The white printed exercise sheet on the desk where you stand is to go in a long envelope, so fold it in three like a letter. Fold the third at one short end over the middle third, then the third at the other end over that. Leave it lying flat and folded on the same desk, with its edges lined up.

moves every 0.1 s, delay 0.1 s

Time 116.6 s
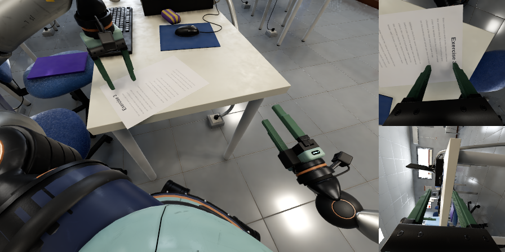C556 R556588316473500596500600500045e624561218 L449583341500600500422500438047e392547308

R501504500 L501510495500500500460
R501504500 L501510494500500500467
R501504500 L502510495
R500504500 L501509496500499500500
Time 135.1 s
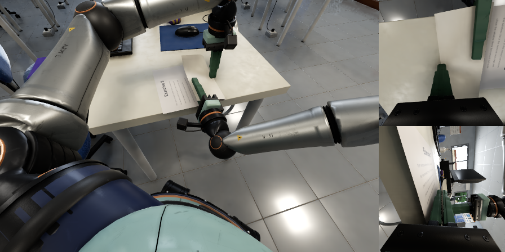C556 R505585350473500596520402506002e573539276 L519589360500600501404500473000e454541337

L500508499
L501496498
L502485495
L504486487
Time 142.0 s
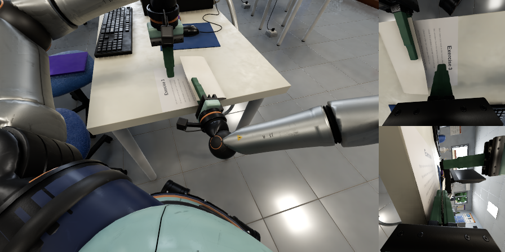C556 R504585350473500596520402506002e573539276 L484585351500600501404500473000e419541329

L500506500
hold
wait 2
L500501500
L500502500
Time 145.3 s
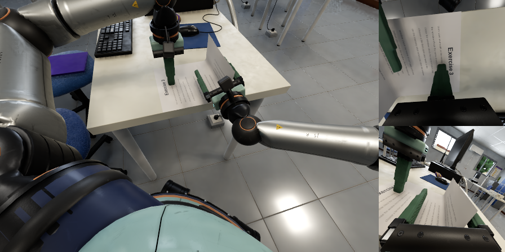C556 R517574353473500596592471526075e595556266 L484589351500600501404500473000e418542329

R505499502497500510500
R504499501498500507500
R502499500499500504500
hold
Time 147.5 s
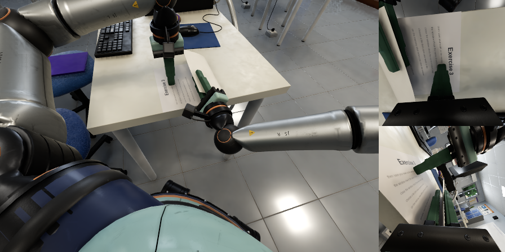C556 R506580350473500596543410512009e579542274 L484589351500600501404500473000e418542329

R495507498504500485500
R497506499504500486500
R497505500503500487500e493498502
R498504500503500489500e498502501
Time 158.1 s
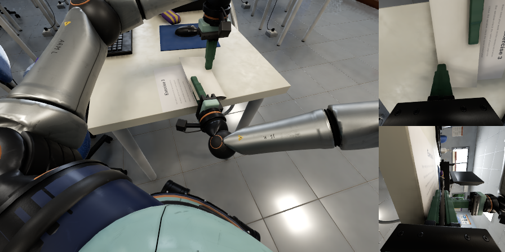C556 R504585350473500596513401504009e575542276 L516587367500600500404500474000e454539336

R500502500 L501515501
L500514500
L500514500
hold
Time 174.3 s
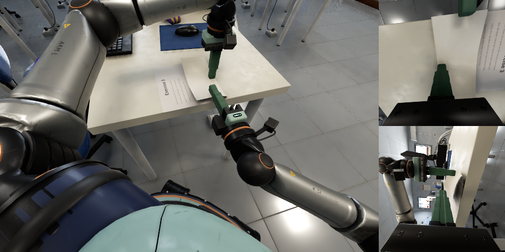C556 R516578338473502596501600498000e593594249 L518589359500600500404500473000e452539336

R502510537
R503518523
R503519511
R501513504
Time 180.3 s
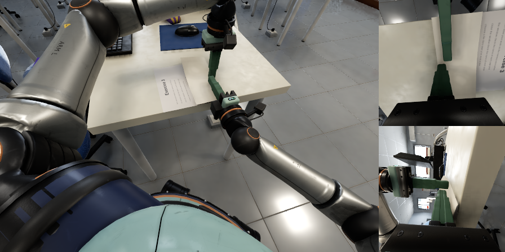C556 R518586352473502596501600498000e590595251 L518589359500600500404500473000e452539336

R500501501
hold
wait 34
R500492499
R501484497
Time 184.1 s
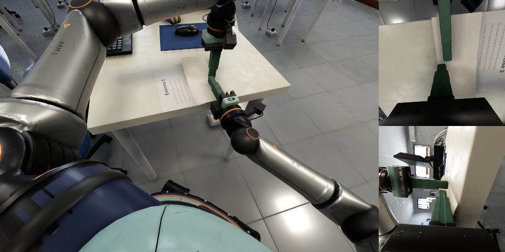C556 R518586352473502596501600498000e590594251 L518589359500600500404500473000e452539336

R503484490
R504489482
R505493477
R504496476
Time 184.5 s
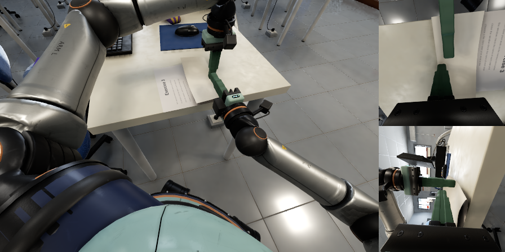C556 R519579346473502596501600498000e594592249 L518589359500600500404500473000e452539336

R503498476
R501499475
R496501476e503505491
R492504477e498507493
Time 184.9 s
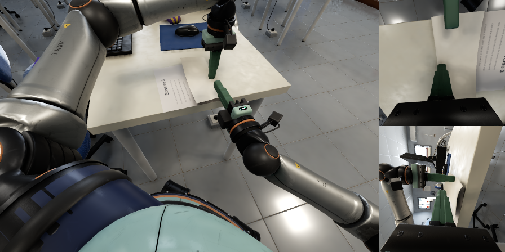C556 R520578334473502596501600498000e597594244 L518589359500600500404500473000e452539336

R489505478e495510493
R489506478e493511493
R490505481e493511494
R491505483e494509494
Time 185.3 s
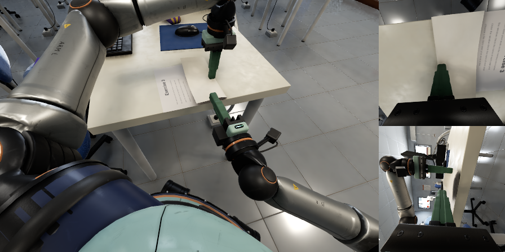C556 R515581324473502596501600498000e594599241 L518589359500600500404500473000e452540336

R495503491
hold
R500500500
hold
R501500503
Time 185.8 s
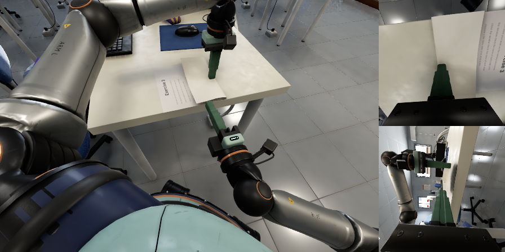C556 R513582321473502596501600498000e594600240 L518589359500600500404500473000e452540336

R506498514
R511496527
R514496536
R513496541
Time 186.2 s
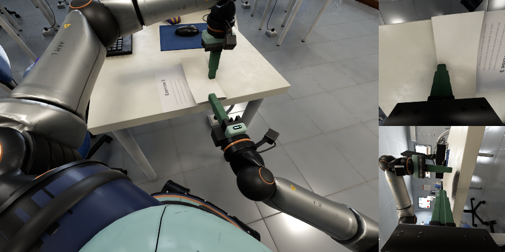C556 R517580331473502596501600498000e595596243 L518589359500600500404500473000e452540336

R506499542
R499503542e490491521
R497509534e488496516
R497515524e489502508
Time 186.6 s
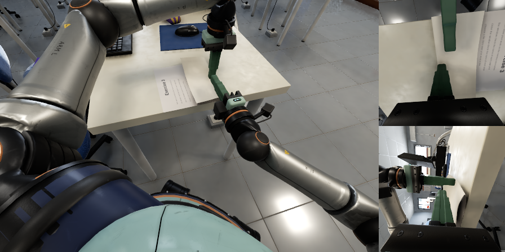C556 R518581349473502596501600498000e592592251 L518589359500600500404500473000e452539336

R498515512
R499513503
hold
hold
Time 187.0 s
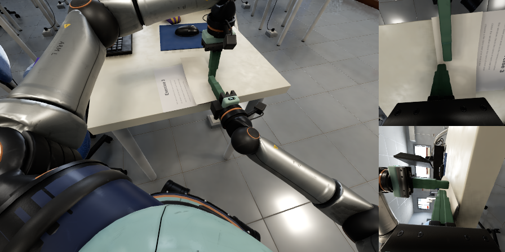C556 R518586352473502596501600498000e590595251 L518589359500600500404500473000e452539336

R500501501
hold
hold
R500500500
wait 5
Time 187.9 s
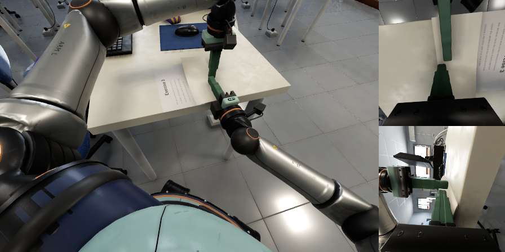C556 R518586352473502596501600498000e590595251 L518589359500600500404500473000e452539336

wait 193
R501489497
R501480491
R503484480
R504492470
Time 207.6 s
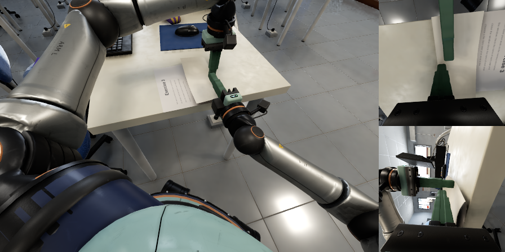C556 R519580347473502596501600498000e593592250 L518589359500600500404500473000e452539336

R502497466
R497500466
R490503467
R483507470e491514493
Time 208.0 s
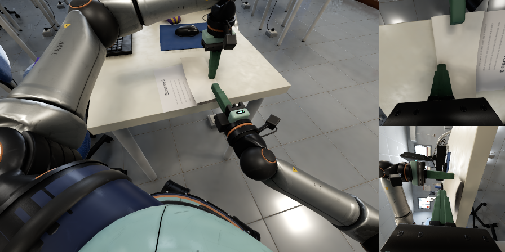C556 R517580332473502596501600498000e595596244 L518589359500600500404500473000e452539336

R479508472e487515495
R479508472e485516495
R483507477e486514495
R490504487e491508497
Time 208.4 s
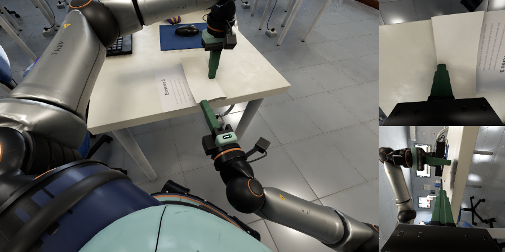C556 R508583320473502596501600498000e589602242 L518589359500600500404500473000e452539336

Re496502499
R499501500
hold
hold
R510497514
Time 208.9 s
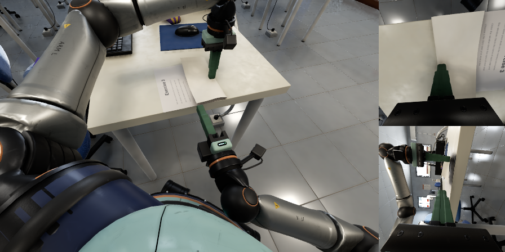C556 R507583319473502596501600498000e588603241 L518589359500600500404500473000e452540336

R520494528
R526492536
R526492539e517478509
R516496543e506482515
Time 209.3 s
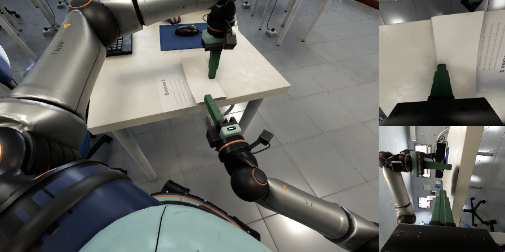C556 R516580331473502596501600498000e595596244 L518589359500600500404500473000e452539336

R505501546e494489519
R498509541e487496517
R497515532e486502511
R498517517e490506503
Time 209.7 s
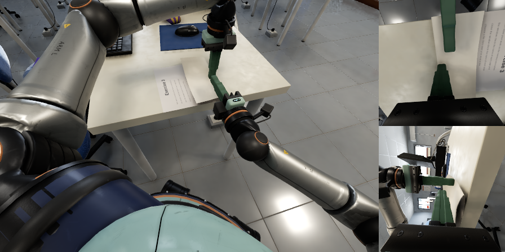C556 R518582349473502596501600498000e591593251 L518589359500600500404500473000e452540336

R499514504e495507497
R499508500e498505497
R499503500e499502499
hold
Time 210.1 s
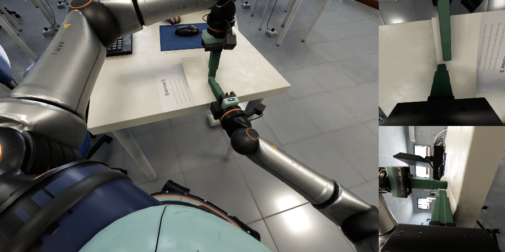C556 R518587352473502596501600498000e589595251 L518589359500600500404500473000e452539336

hold
hold
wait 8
R500490500
R501481496
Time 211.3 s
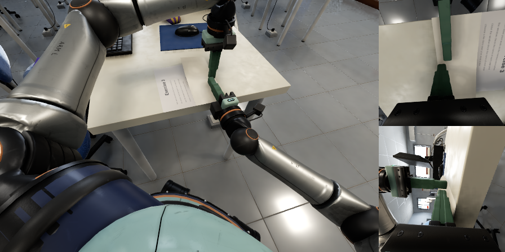C556 R518585352473502596500600498000e590594251 L518589359500600500404500473000e452540336

R503483486
R506490476
R507494470
R506497469
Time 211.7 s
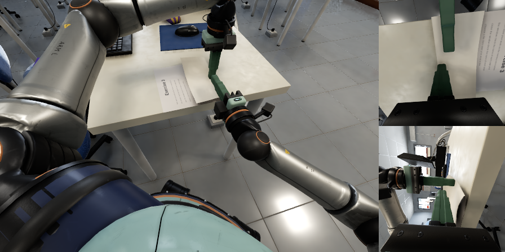C556 R520579342473502596501600498000e595593248 L518589359500600500404500473000e452540336

R502502469e510506483
R498506469e506508483
R496508469500500501500e502511482
R496509470e500513482
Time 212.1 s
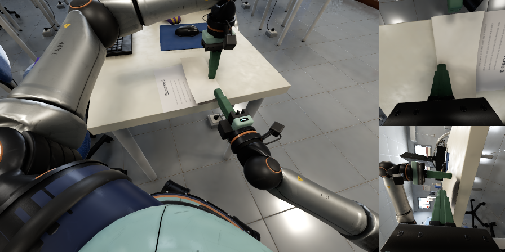C556 R519581328473502596500600498000e598596240 L518589359500600500404500473000e452540336

R496509473e500512483
R496507478e499509486
R497504488
R499502497
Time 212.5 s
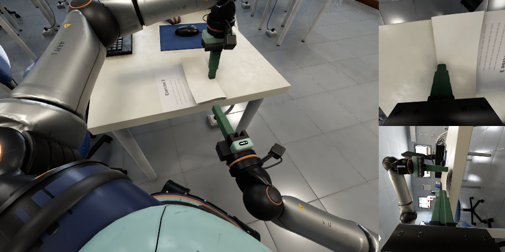C556 R518584319473502596500600498000e598600234 L518589359500600500404500473000e452540336

hold
hold
R503497516
R507492532
R508490540
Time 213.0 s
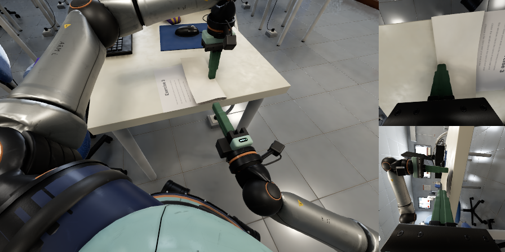C556 R519583325473502596500600498000e598598238 L518589359500600500404500473000e452540336

R507490544
R503495547
R498501546e489489525
R496510538
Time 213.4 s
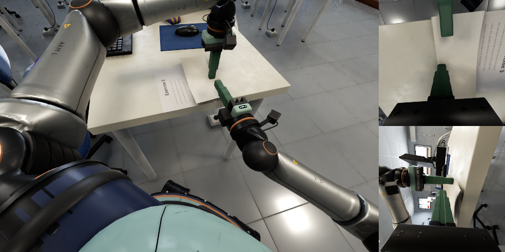C556 R521580345473502596500600498000e595592249 L518589359500600500404500473000e452540336

R497517526
R498517514
R499514504
hold
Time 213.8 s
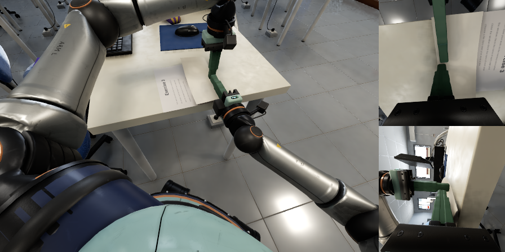C556 R520586353473502596500600498000e590595250 L518589359500600500404500473000e452540336

R500503500
hold
hold
R500501500
R500502500
R500503500
R500504500
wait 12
R500503500
hold
hold
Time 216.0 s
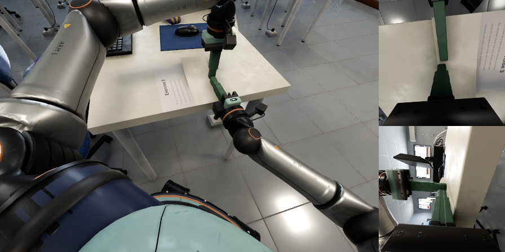C556 R520587353473502596500600498000e590595250 L518589359500600500404500473000e452540336

R500491499
R501483496
R503483486500500499500
R506489475
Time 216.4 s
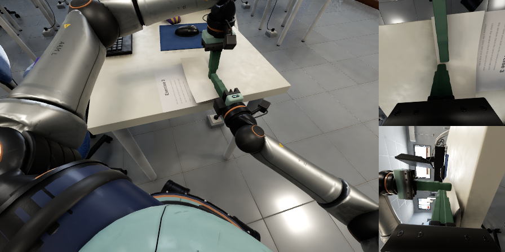C556 R520582350473502596501600498000e593592250 L518589359500600500404500473000e452540336

R506494469
R505497468
R501502468
R497506468
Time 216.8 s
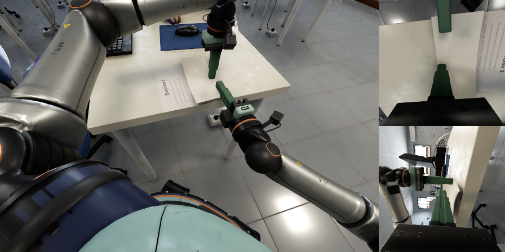C556 R522580335473503596501600498000e598594243 L518589359500600500404500473000e452540336

R494508469
R492509470e499511485
R492509473e499510486
R494507478500500501500e498509487
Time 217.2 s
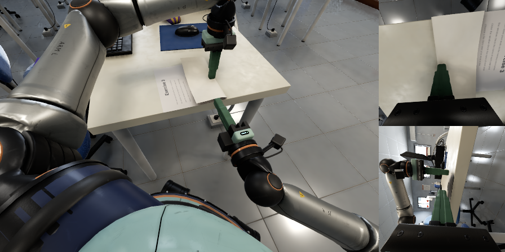C556 R519584322473503596501600498000e598599236 L518589359500600500404500473000e452540336

R497504487e499506492
hold
hold
hold
R505496516499500499500
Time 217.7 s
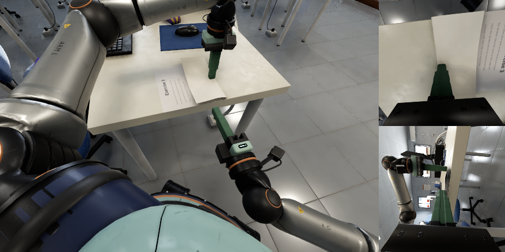C556 R518585318473502596500600498000e598601234 L518589359500600500404500473000e452540336

R511491532498500499500
R514489541497499499500
R514489544497500499500
R507493548497500499500
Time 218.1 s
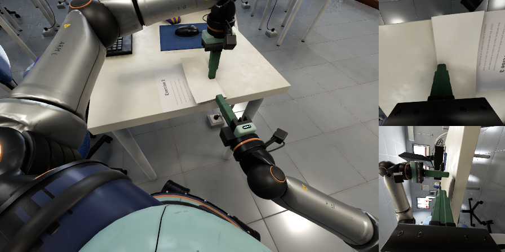C556 R523581333473506596502600495000e600592243 L518589359500600500404500473000e452540336

R500501548497500499500
R497510540497500499500
R496516530
R497517517
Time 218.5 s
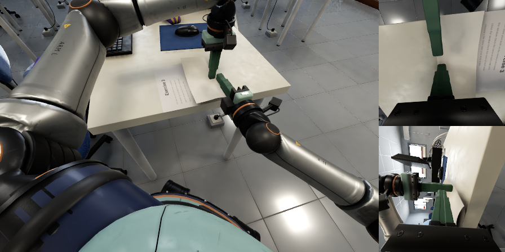C556 R523582351473510596503600491000e594588252 L518589359500600500404500473000e452540336

R499515505499500500500
R500509500
hold
hold
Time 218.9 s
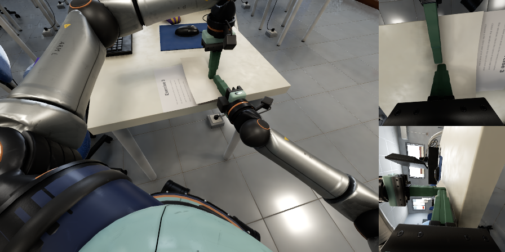C556 R523587354473510596503599490000e593590252 L518589359500600500404500473000e452540336

R500501500
hold
R500503500
R500506500
R500508501
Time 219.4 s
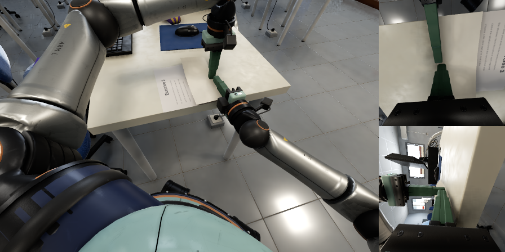C556 R523588354473510596503599490000e593591252 L518589359500600500404500473000e452540336

R500509501
R500512501
R500514501
R500516501
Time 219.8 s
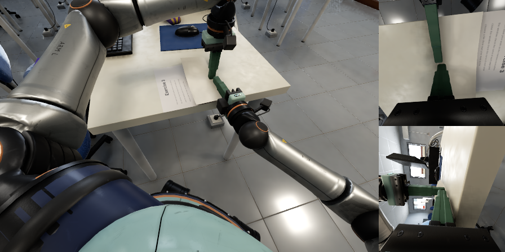C556 R523588354473509596503600492000e593592251 L518589359500600501404500473000e452540337

R500517501
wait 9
R501517500
R501517498
R502517496
R502517495 L500505501
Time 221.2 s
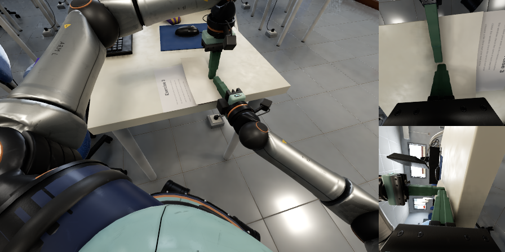C556 R523588354473508596503600492000e593592251 L519589359500600500404500473000e452540337

R503517494
R503518493
R503518492
R504518492
